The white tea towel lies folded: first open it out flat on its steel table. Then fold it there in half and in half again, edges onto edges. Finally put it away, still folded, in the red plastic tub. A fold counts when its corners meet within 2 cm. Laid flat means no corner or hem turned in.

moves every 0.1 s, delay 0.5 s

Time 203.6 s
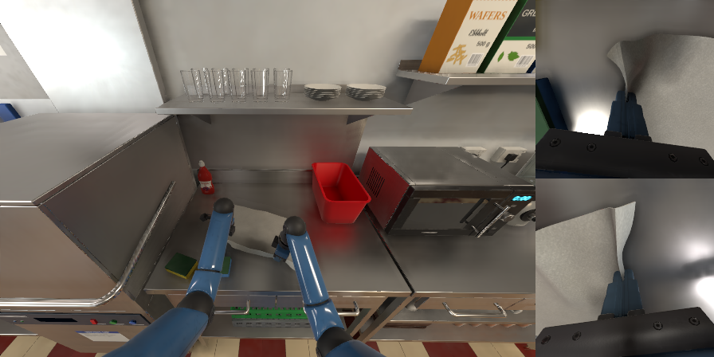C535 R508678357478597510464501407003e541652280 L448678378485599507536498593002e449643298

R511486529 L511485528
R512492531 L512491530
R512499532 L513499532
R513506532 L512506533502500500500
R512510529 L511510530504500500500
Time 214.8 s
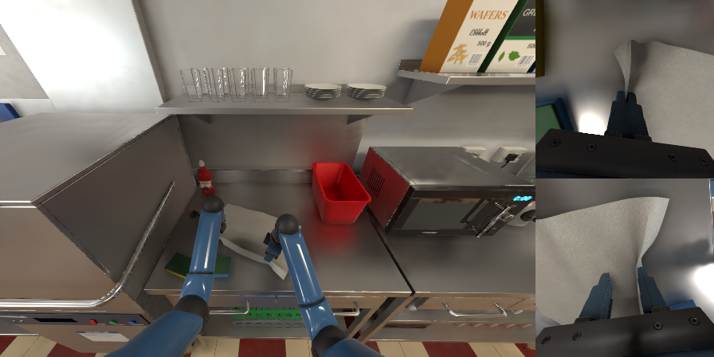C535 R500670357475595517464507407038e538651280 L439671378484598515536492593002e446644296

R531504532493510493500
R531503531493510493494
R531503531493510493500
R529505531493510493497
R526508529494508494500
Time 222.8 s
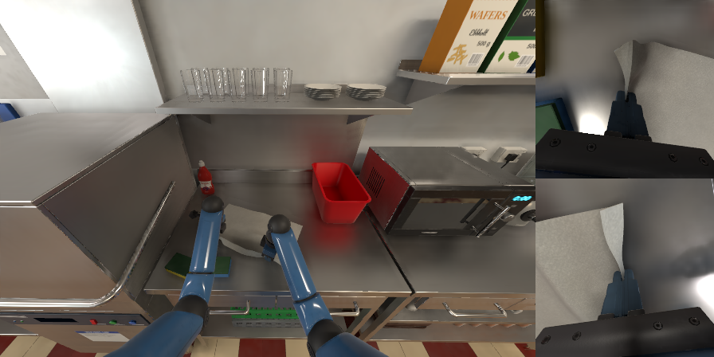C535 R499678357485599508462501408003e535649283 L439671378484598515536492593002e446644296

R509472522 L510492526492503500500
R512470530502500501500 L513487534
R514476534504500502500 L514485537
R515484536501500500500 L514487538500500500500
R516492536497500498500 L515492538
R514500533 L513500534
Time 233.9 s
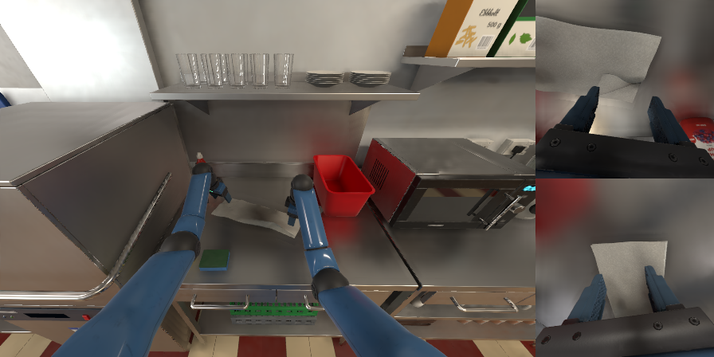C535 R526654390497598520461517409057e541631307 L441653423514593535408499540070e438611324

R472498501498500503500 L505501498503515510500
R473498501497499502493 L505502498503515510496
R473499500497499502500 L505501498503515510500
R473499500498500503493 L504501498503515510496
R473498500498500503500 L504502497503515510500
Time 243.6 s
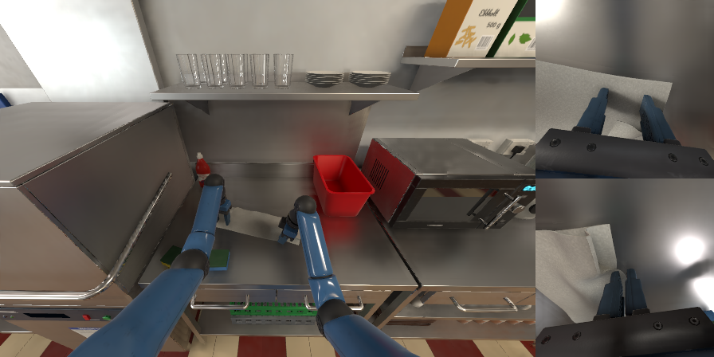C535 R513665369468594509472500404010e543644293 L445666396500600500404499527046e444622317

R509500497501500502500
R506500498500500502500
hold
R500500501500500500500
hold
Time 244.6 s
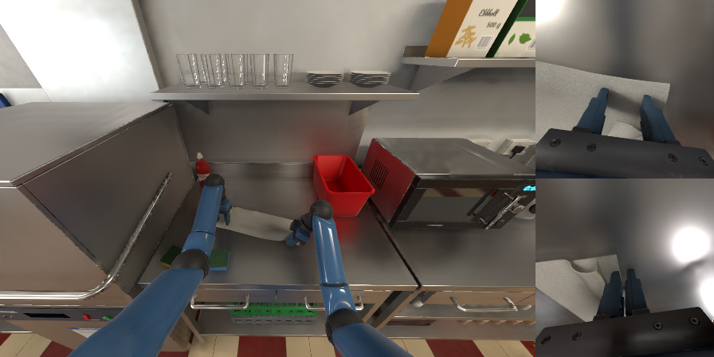C535 R521664366461591512472500404010e548648289 L445666396500600500404499527046e444622317

R507483506507500501521
R509484512505500500500
R511486516504500498521
R511492519502501495500
R510497519500501493500
R506500512
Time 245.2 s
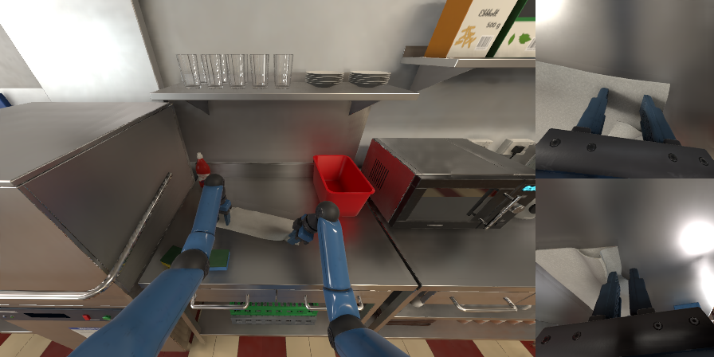C535 R522658366458588521471509405024e550649287 L445666396500600500404499527047e444622317

hold
hold
hold
hold
R500505495497500507493
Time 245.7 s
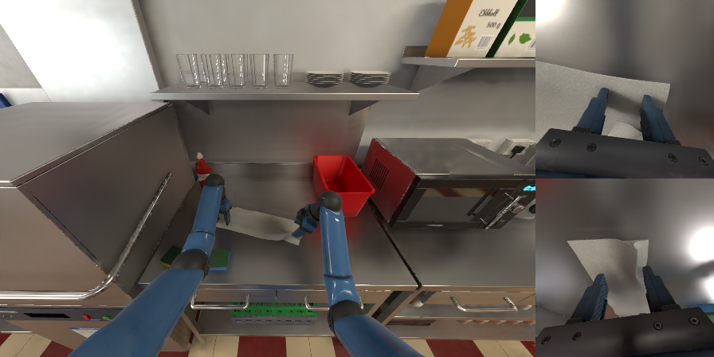C535 R528653375464590525472515405051e550645293 L445666396500600500404499527046e444622317

R500510489493499513488
R500512489493499513500
R500512491495499511486
R500513495
R499513498499500502500
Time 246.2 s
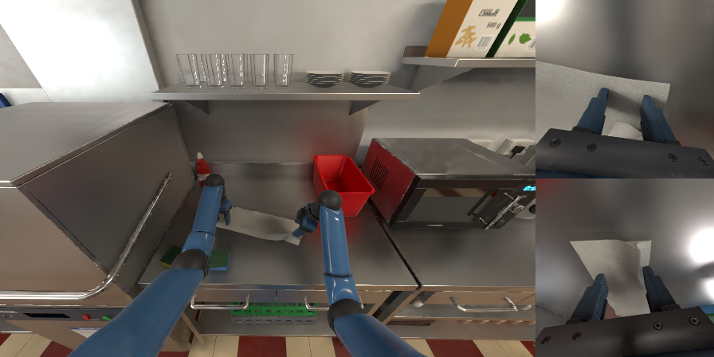C535 R528653375463590525472514405051e551644294 L445666396500600500404499527046e444622317

R500509499
hold
hold
R500500500500500500491
hold
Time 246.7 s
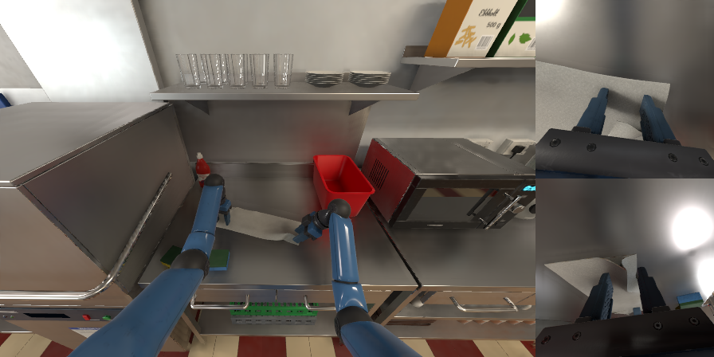C535 R528660370447583516471500404037e555647290 L444666396499600500404499527046e444622317

hold
hold
hold
hold
R499500501500500500491
hold
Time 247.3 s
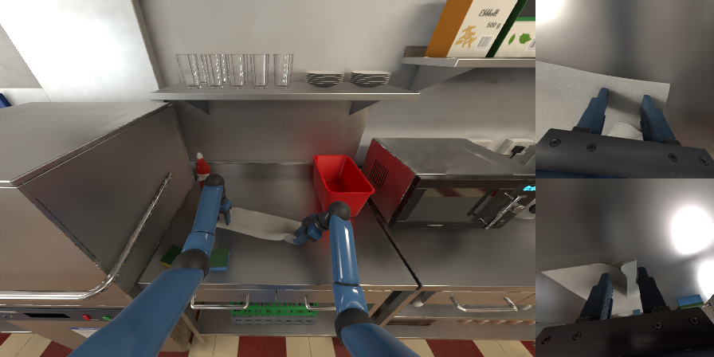C535 R528662370446583516471500404035e555648289 L445666396500600500404499527046e444622317

R500500500
R500500500500500500491
R500500500
R500500500500500500495
R500500500500500500495
hold
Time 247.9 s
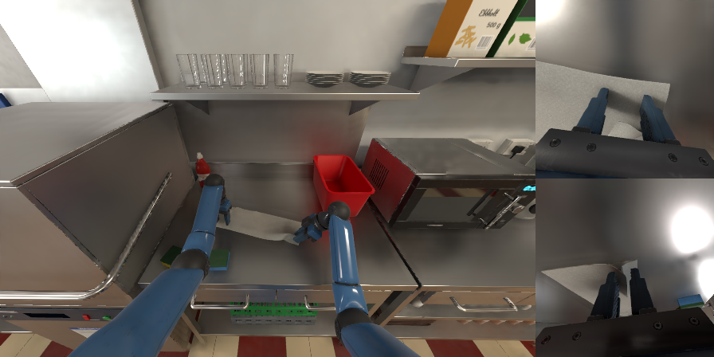C535 R528662370446583516471500404019e555647289 L445666396500600500404499527046e444622317

hold
hold
hold
hold
hold
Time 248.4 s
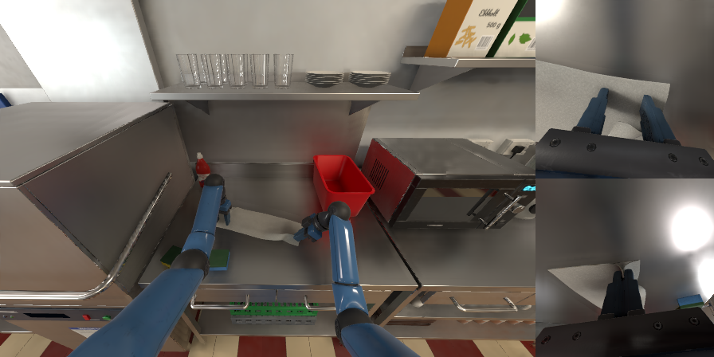C535 R528662370446583516471500404003e555648289 L445666396500600500404499527046e444622317

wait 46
R499494498
R498490496
R498489494
R497491492
R497494490502500500500
R497497489503500500500
R497499493502500501500
hold
hold
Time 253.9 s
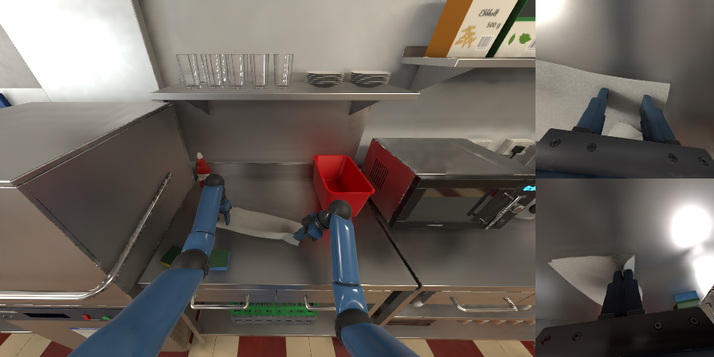C535 R528658368447583516471500404003e555648289 L445666396500600500404499527046e444622317

hold
hold
R499502497499500499500
R498504493497500499500
R497505492
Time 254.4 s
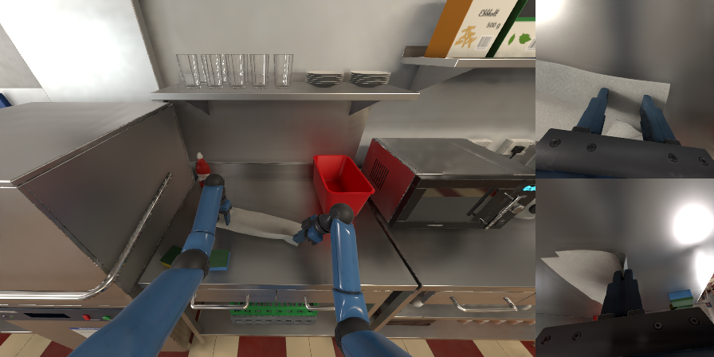C535 R526657365446582519471503404003e554650285 L445666396500600500404499527046e444622317

R496505493499499500500
R496505493
R497504494
R499503496
hold
hold
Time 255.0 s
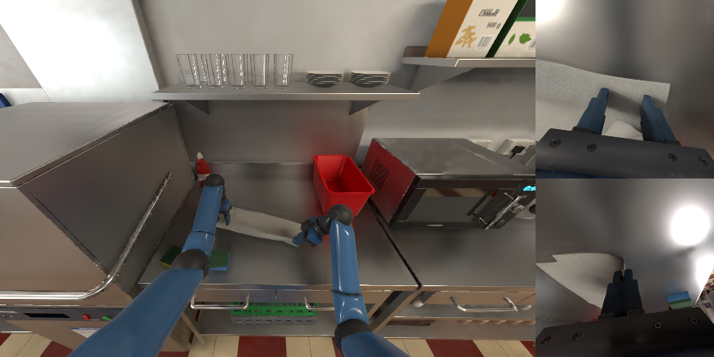C535 R526658362447583517471501404003e554650284 L445666396500600500404499527046e444622317

hold
R499503500
R499506499500500500508
R500504501
R501502504500501500518
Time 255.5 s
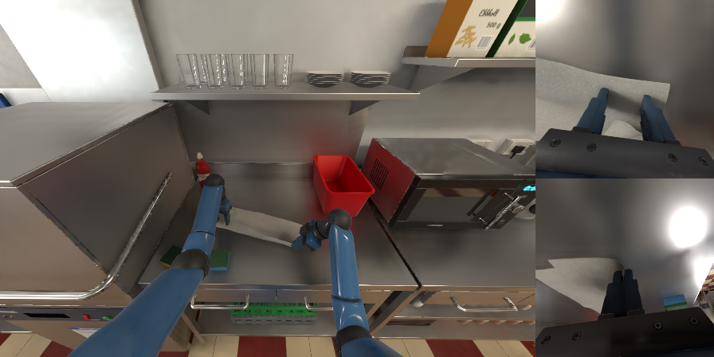C535 R525660360446583516472500404003e553652281 L445666396500600500404499527046e444622317

R501501505
R501500505500500500507
R502500505
R501500505500500500508
R501501504
R501501504500500500507
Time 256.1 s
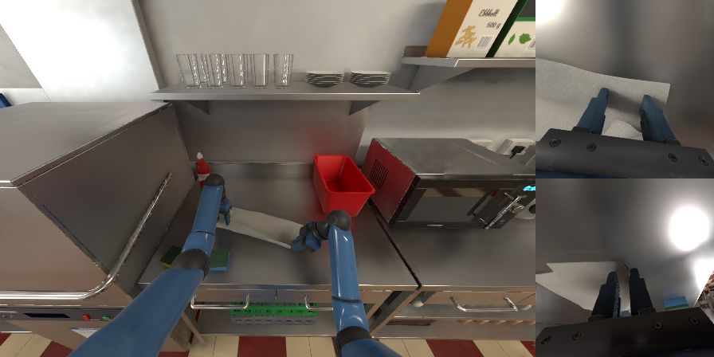C535 R525662360447583516471500404021e553652281 L445666396500600500404499527046e444622317

R501500504
R501500504
hold
R500500501
hold
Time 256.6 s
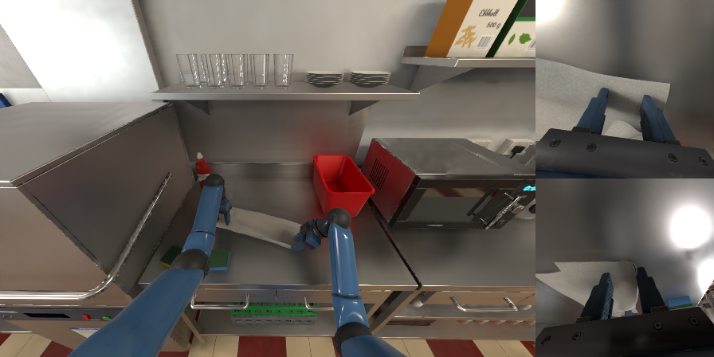C535 R525662363446583516471500404036e554651283 L445666396500600500404499527046e444622317

hold
R500491502
R502483503500500500493
R505484506501500500500
R507488510503500500477
R511492514
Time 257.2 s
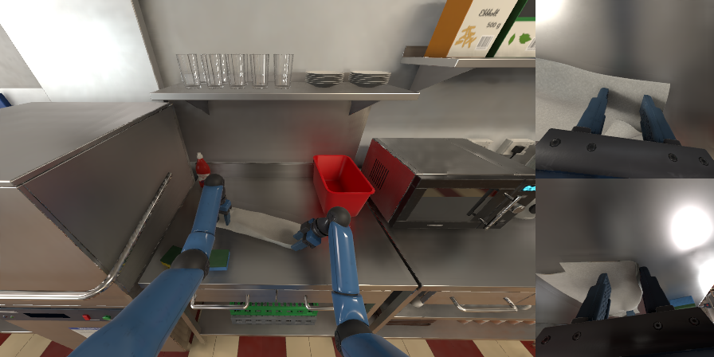C535 R526662364446583516471500404043e554650284 L445666396500600500404499527046e444622317

R514496517500500500468
R513501517498500500500
R512506515497500499493
R511510513
R509511511
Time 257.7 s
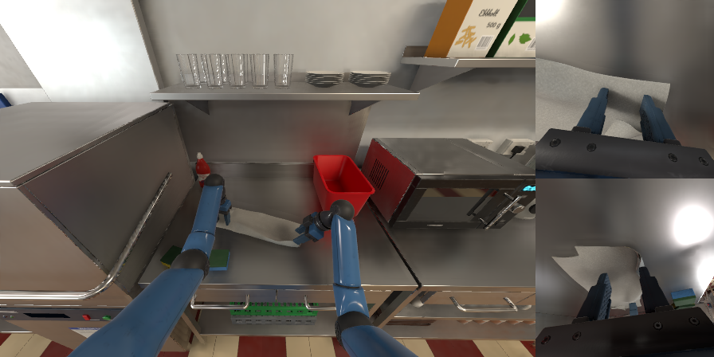C535 R529655368446582519471503404034e555648288 L445666396500600500404499527046e444622317

R505507507
hold
hold
hold
R499507501
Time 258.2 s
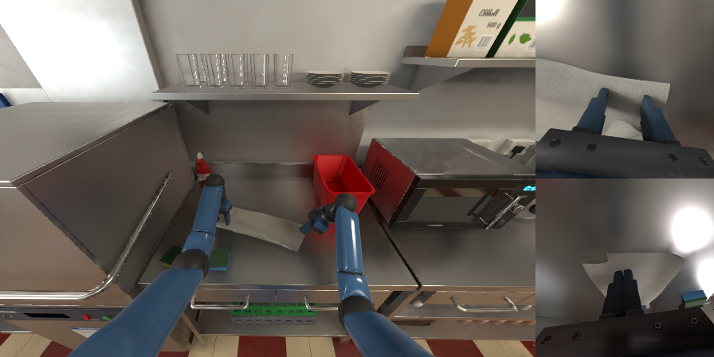C535 R536658376447583516472500404002e558643295 L445666396500600500404499527046e444622317

R498513502
R498513502
R499510501
hold
R500502501
R501502505
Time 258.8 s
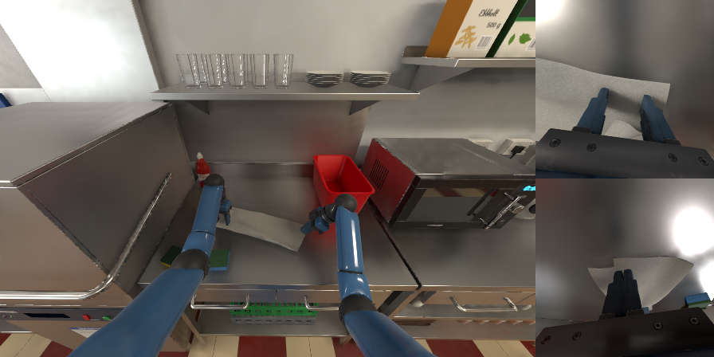C535 R536660377447583516471500404002e558643295 L445666396500600500404499527046e444622317

R502502509
R503502511
R503502512
R503502512
R503502511
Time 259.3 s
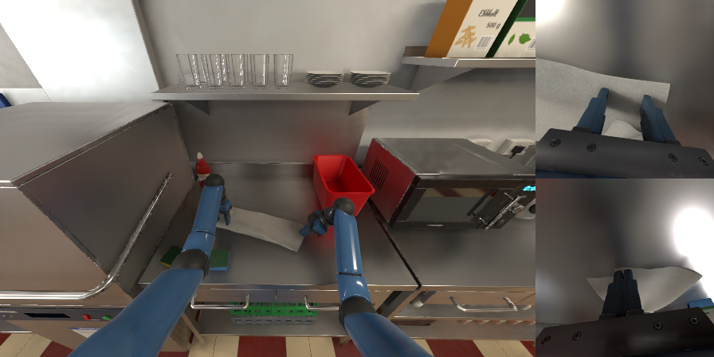C535 R536664378447583516471501404002e558644295 L445666396500600500404499527046e444622317

R503502512
R503502511
R502502507
hold
hold
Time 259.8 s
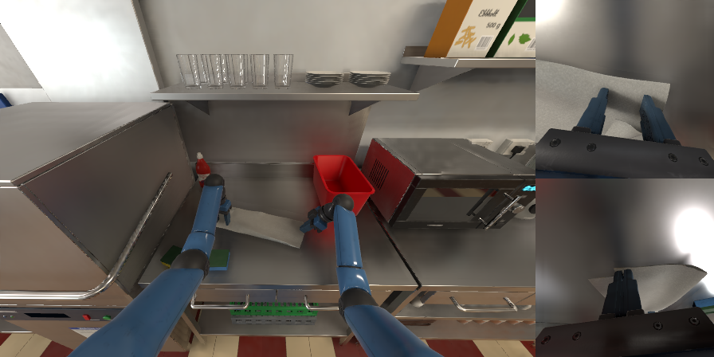C535 R537664383447583516472500404002e559640299 L445666396500600501404499527046e444622317

L504489498
L510477495501502499500
L522477491508502499500
L532484486514500498500
L539488483515500497500
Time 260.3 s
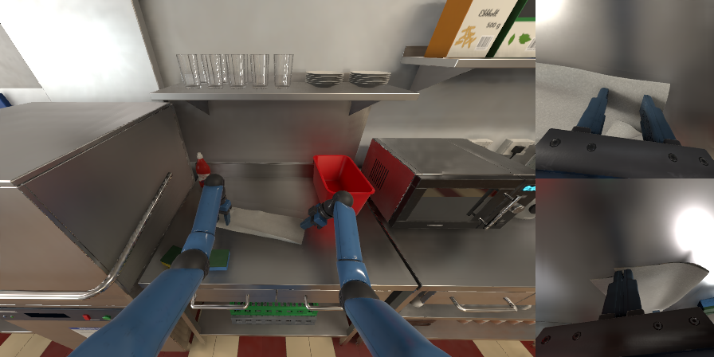C535 R538664387447583516472500404002e560637302 L445666396500600500404499527046e444622317

L542489482513500497500
L543493483509500497500
L542497484505500497500
L541503484501500497500
L539508485497500498500
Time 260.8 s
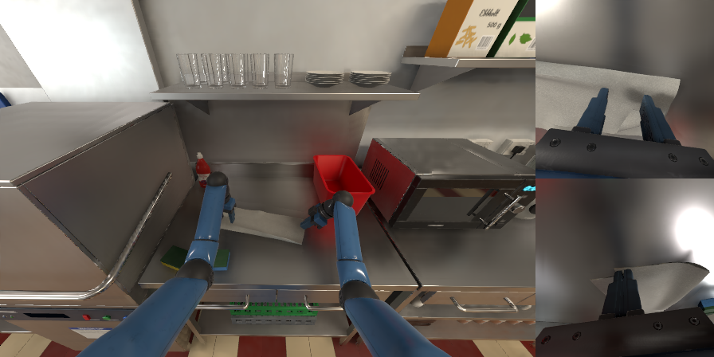C535 R538664387447583516471500404002e560637302 L454657391501599512404498528047e448630311

L532512489496501500500
L524513492496501500500
L513514496494500501500
L505515500492500502500
L502515501492500502500
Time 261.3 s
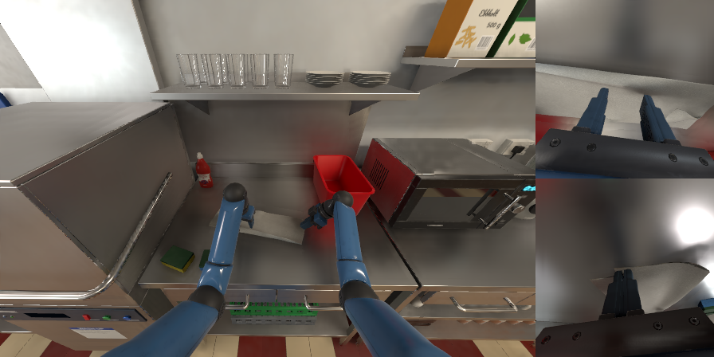C535 R538664387447583516471501404002e560637302 L477654382507596527404499528047e457640300

L501514500494500502500
L500509498
L499502497
L499500496502500499500
L499501496
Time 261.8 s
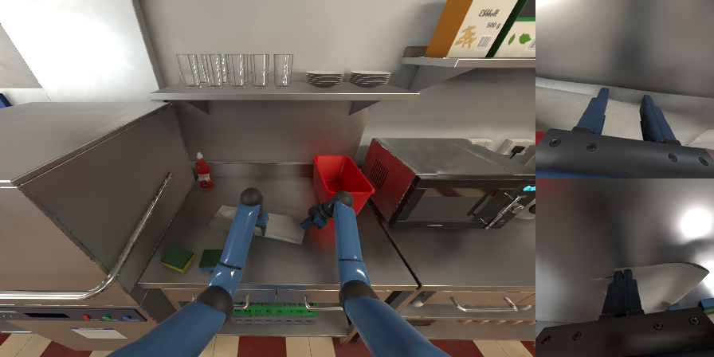C535 R538664387447583516471501404002e560638302 L488662378505599516404500529047e462638300

L499501498501500500500
hold
L500500500
hold
hold
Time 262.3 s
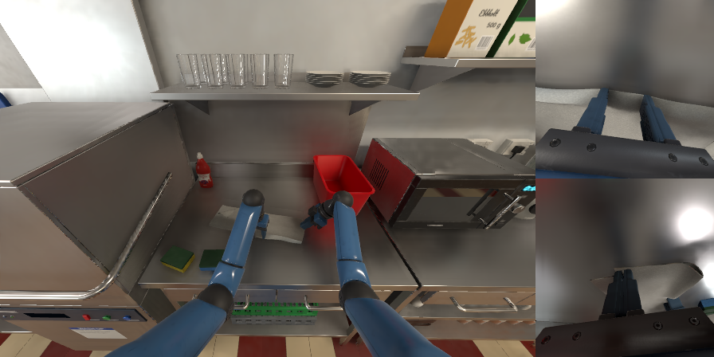C535 R538664387447583516471501404002e560638302 L488665377504599512404500529047e463638300

R501502504498500495500
R501503509496500490500
R500503511496500489500
R500503510497500489500
R501503510497500490500
R501503510498500492500
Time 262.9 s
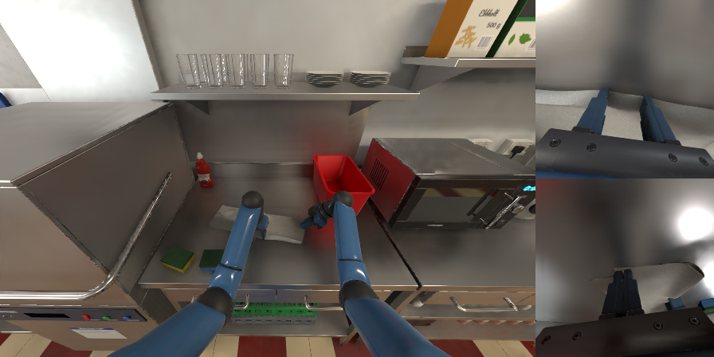C535 R538664388448584516471501404002e560638302 L487665376504599513404500529047e462639299

R501502506499500495500
R500502502
hold
hold
L503488499505500498500
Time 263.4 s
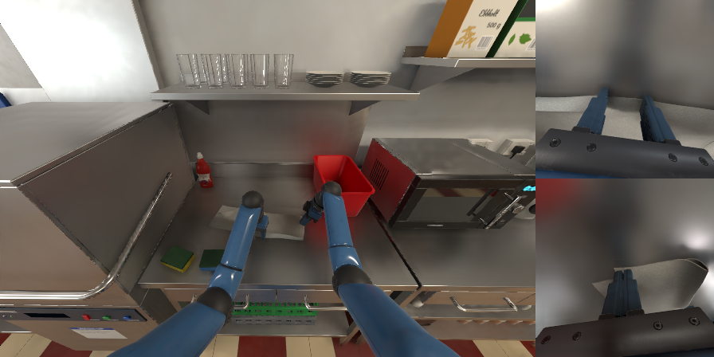C535 R539665393465593510472500404001e556630309 L487665376504599513404500529047e462639299

L508478497509499497490
L519481495507497497493
L530487495503494497485
L536491495501493497500
L537494496499493497483
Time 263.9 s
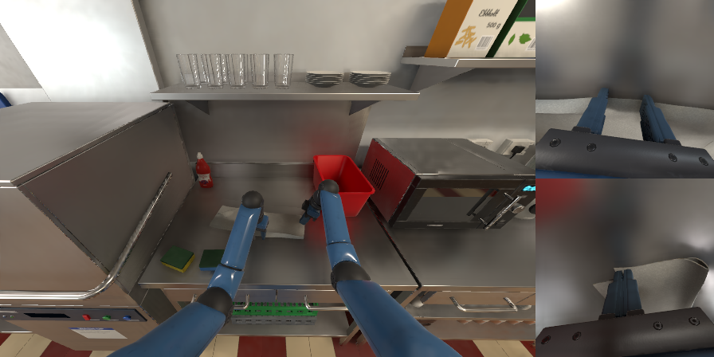C535 R539665394468594510472500404002e555628311 L487665376504599514404500528047e462639299

L533500499494494499500
L528505501490495501500
L519507502490497502500
L509506502490499503500
L505506502490499504500
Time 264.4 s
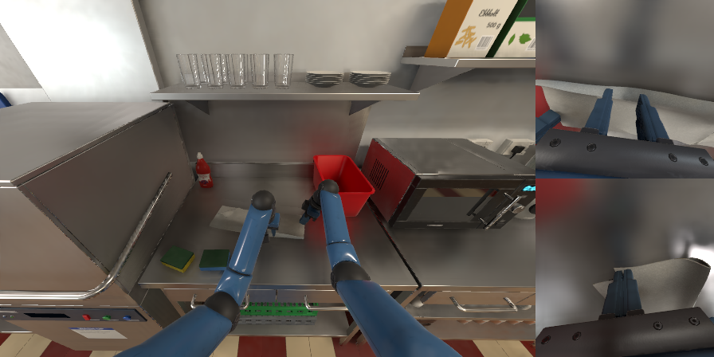C535 R539665394468594510472500404002e555628311 L502656373508597524402504520030e467640296

L505507503491500504500
L504509503495500502500
L502511503
L500512502
L499512500
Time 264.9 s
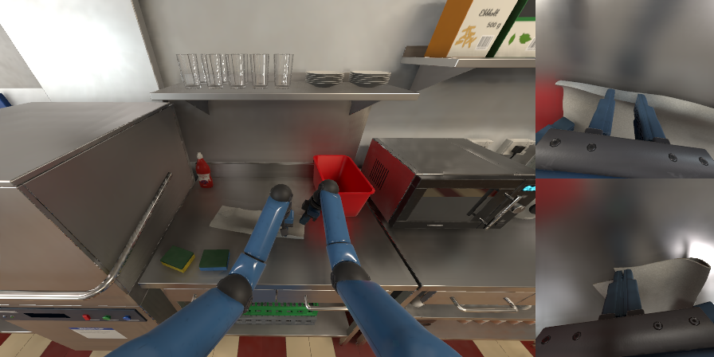C535 R539665394468594510472500404002e555628311 L512659374503600506401502512030e476630303

L499507496502502500500
L499502492504504500500
L498500491505505499500
L498500491504504499500
L498500491504504499500
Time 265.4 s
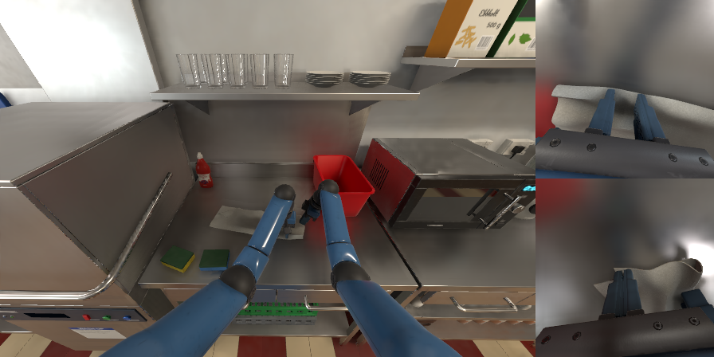C535 R539665394468594510472500404002e555628311 L514665375500600500401500512030e478625307

L498500491504504500500
L499499494503503500500
hold
hold
hold
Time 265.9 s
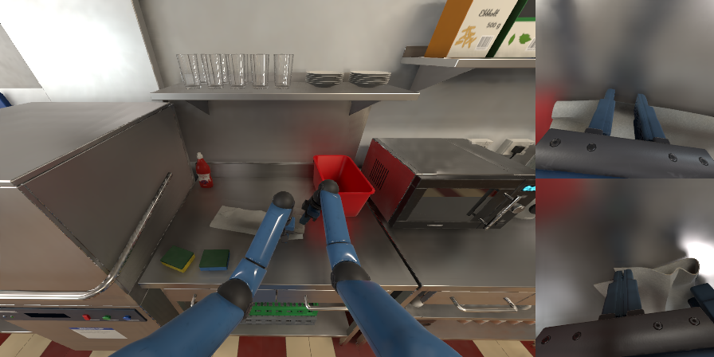C535 R539665394468594510472500404002e555628311 L513666371502600507402501519030e476632301

R500502500500500502500 L499491501502498498500
R500501500501500504500 L499483503504497496500
R500501499502500505500 L499485507503496497500
R500501500502500505500 L499491511499495498500
R500501500501500504500 L499497511495496501500
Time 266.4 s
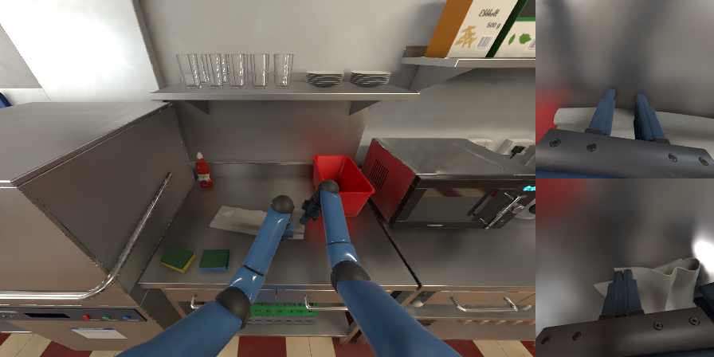C535 R539665394468594510472500404002e555628311 L512665368503599511403500522030e475636297

R500502500500500503500 L500502509492497503500
L500503507491498504500
R500502500500501502500 L500504506492498504500
L500508505495499502500
L501512504
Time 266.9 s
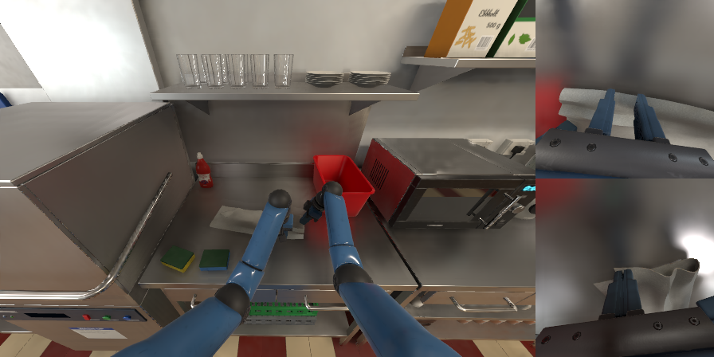C535 R539665394461591512472501404002e556630310 L512659372506599513401504516030e474635299

L500512503
L500510501
L500507500
hold
R500502500
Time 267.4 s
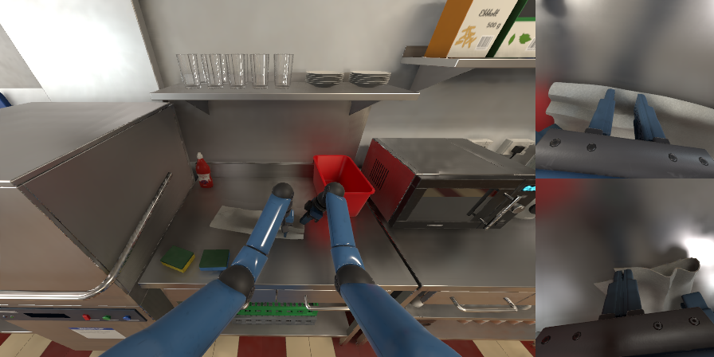C535 R539664394458590513471500404002e557630309 L512663375500600500401500512030e477626307

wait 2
L500502496502501500500
L499501492503503499500
L498501490504504499500
L498501490504503500500
L498501490504503500500
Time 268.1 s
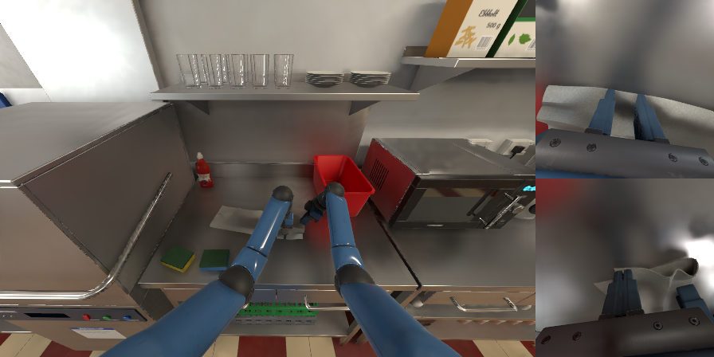C535 R539664394458590513471500404002e557630309 L512666376500600500401500512030e477626307

L498500490504503499500
L498500491504503499500
L499500492504503499500
L499500495503502500500
L500500498501501500500
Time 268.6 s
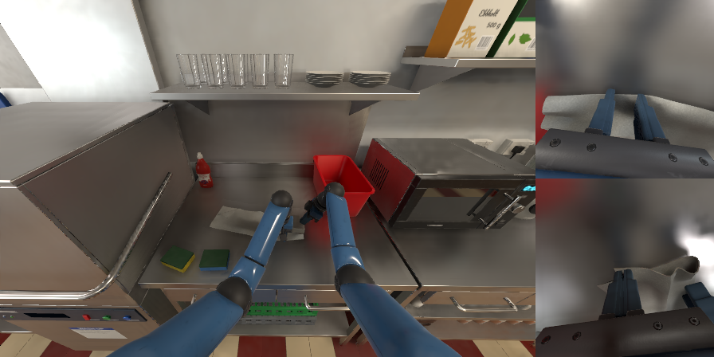C535 R539664394458590513471500404002e557630309 L511666372501600507401500517030e475632301

hold
L500500501
hold
hold
R500499500 L501489501503498498500
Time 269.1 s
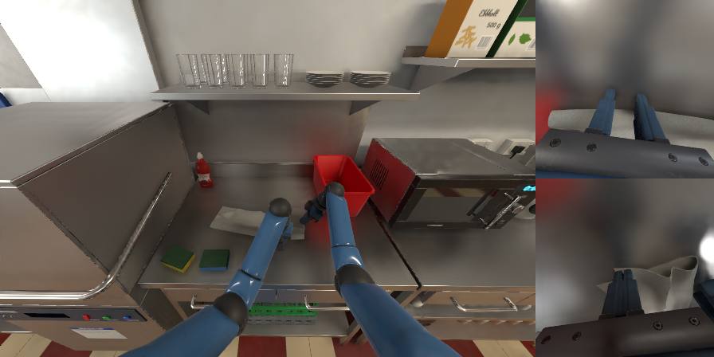C535 R539664394458590513471500404002e557630309 L510666367503599514402500522030e473639295

R501496500 L502480503505497496500
R503495501500500499500 L502484507501496497500
R504497501500500498500 L502492513497495499500
R504500502499500498500 L503499516492495501500
R504502502499499498500 L503504515488496504500
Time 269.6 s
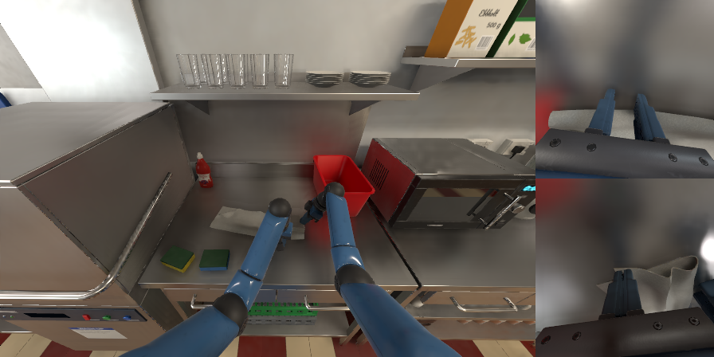C535 R539664394458590513471500404002e557630309 L510666367503599514403500522030e473639295

R503504501 L501509511489498504500
R501505500 L500512506493499503500
L500512502497500502500
R499500499 L500510500
L499506495502502499500
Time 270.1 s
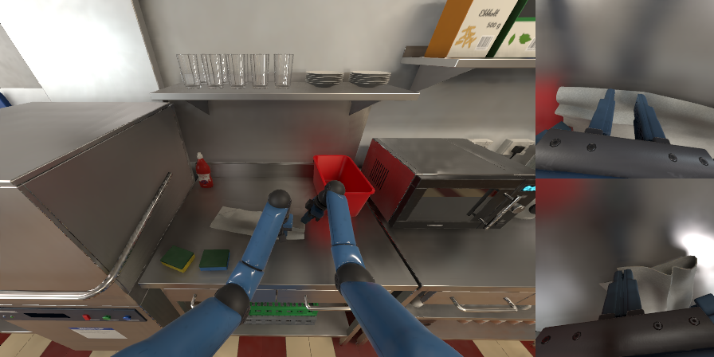C535 R541663395460591512471500404002e557629310 L512660373505599512401504514030e475633301

L498501491504503499500
L498501489504504499500
L498501488504504499500
L498501488505504499500
L498501489505504500500
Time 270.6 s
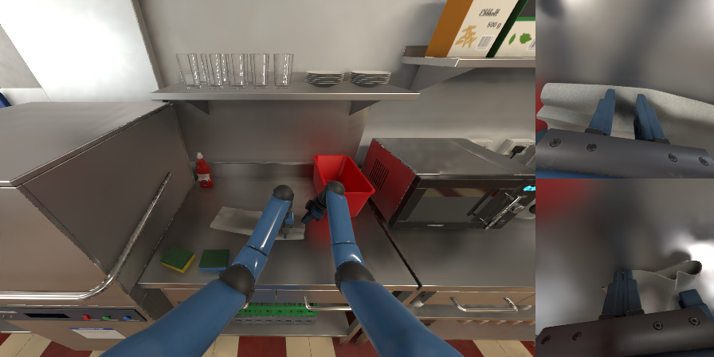C535 R541665395461591511472500404002e557629311 L512666376500600500401500512030e477626307

L497501489504504500500
L497500489504503499500
L498501493502502499500
L500501497
L500501499
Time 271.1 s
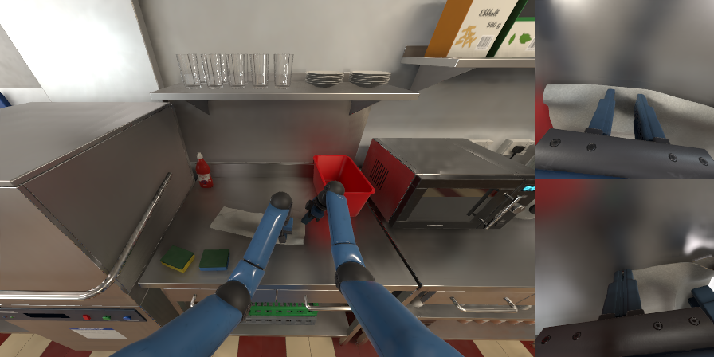C535 R541665395461591511472500404002e557629311 L511666370502600508402501519030e474634299

hold
hold
R499487497 L498488501505500497500
R498475494500501500506 L495475503510500495500
R497477491501506499500 L490476505509501497500
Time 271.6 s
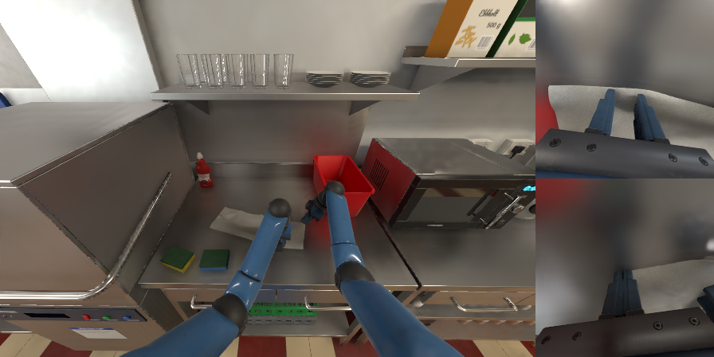C535 R541665395461591511472500404002e557629311 L510665366504599514403500524030e473639294

R496485489501512499509 L485483507506503499500
R497492488501516499500 L481488510504504500500
R498495489501517498504 L479491512504504501500
R498497489501517498500 L478493512503505502500
R497496489501518499505 L479493511502505502500
R497496488501518499500 L479492511501504502500
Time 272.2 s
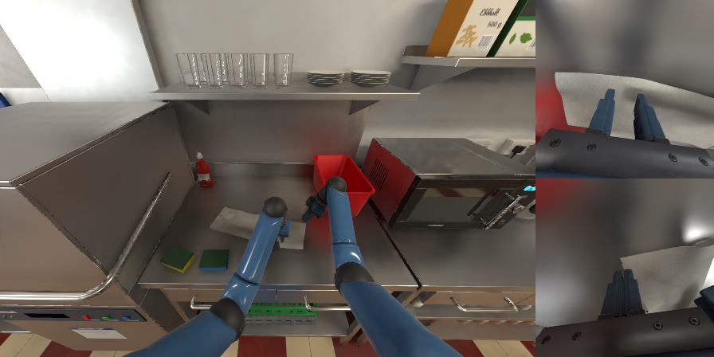C535 R540657392462592514468501405005e557630309 L508658368508597524403502525030e471641293

R497497488501517498505 L478492511500504502500
R496497489502517498500 L479492512502505501500
R496497490502518498504 L478493512505505500500
R495498490501518498500 L477494512505505500500
R495499489501517499504 L476495513504505500500
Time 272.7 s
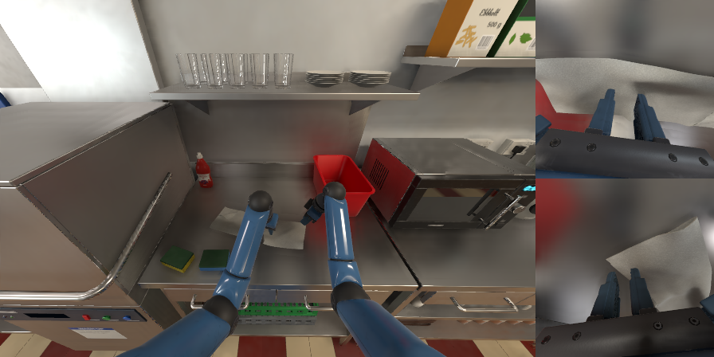C535 R539654386472592527439504421020e553639301 L497653374509595529406499533030e466641295

R494500490500517501500 L476496514500506502500
R493501490499517503504 L475498515496508504500
R493502491500517504500 L474500516495509505500
R493503491500517504504 L472501517495509505500
R492503491499517504500 L472500516495509505500
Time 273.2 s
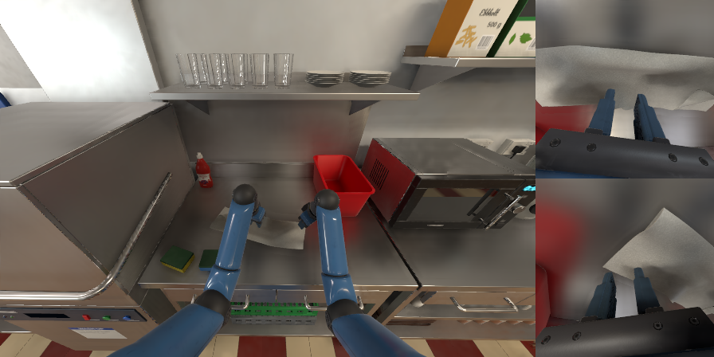C535 R537652380486592537416509447029e549645293 L484649381510594533409495542030e460640298

R491502491499517504504 L472500516495509506500
R491503491500518504500 L472501516495508506500
R491504491500517504503 L473501516495508505503
R492505492498514503500 L474501518494510504500
R493506493496511501500 L476502519493511504511
